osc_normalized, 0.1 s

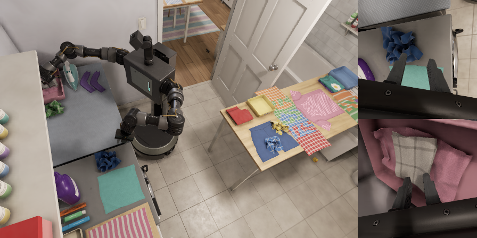R 533 -692 911, -5 -61 -79, 6 79 -62, 22. L 547 221 1032, 20 -24 -95, -61 73 -31, 38. Base. Camera 868 804 2238, -49 -29 -83, -62 78 9

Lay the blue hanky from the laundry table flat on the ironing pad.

[0.015, 0.027, 0.059, 0.032, -0.028, -0.005, 0.60, 0.000, 0.000, 0.000, 0.000, 0.000, 0.000, 0.31, 0.000, 0.000, 0.000]
